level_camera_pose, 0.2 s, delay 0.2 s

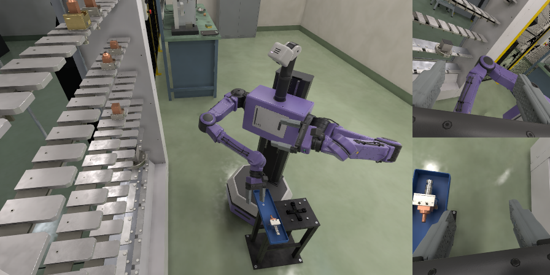R 251 990 637, -2 79 -62, -90 -28 -33, 74. L 281 549 651, -82 14 55, 46 -39 80, 94. Camera 1706, 0 66 75, 100 0 0
R563748409498579438410472467074 L570637413418514555546461580094

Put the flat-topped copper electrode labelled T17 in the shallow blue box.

R540729412488582443423457453081
